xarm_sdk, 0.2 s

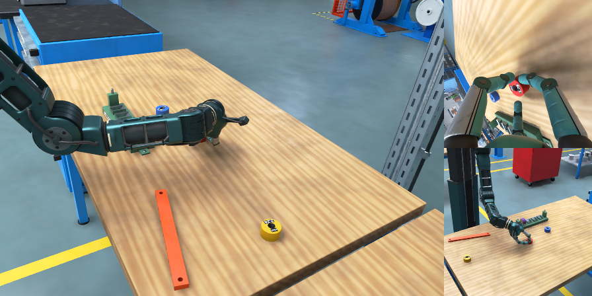R 598 -220 33, 56 37 -74, -81 8 -58, 43, tips 0 -16 153, 9 5 152, -55 32 152. Base. Camera -137 -728 551, 72 45 -54, 56 -82 6
arm.set_servo_cartesian([597.7, -219.7, 33.4, -142.1, 19.9, -80.4])
arm.set_gripper_position(247)
arm.move_thumb(0.0, -15.7, 152.9)
arm.move_index(8.9, 5.2, 152.1)
arm.move_middle(-54.8, 31.6, 152.3)
base.move(0.0, 0.0, 0.0)

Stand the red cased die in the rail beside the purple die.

arm.set_servo_cartesian([606.7, -214.0, 22.3, -142.0, 19.7, -80.6])
arm.set_gripper_position(248)
arm.move_index(8.8, 4.5, 151.4)
arm.move_middle(-55.0, 31.8, 153.1)
base.move(-0.1, 0.0, 0.0)
